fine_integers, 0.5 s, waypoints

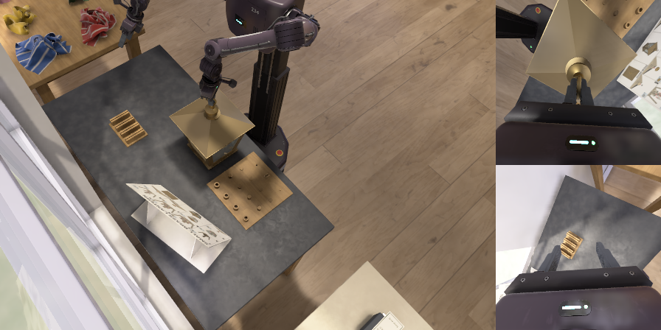R 452 -422 394, 42 -21 -88, -86 -40 -31, 69. L 430 61 369, 0 0 -100, 94 35 0, 7. Base. Camera 1183 762 1725, -40 -26 -88, -64 77 7
45235,-42222,39387,-24781,16806,-7390,6858,42998,6129,36950,17935,25791,-13,656,0,0,0

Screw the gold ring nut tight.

45198,-42149,39434,-24792,16805,-7404,6858,42960,6254,36991,21052,23233,-7,5066,3,7,0
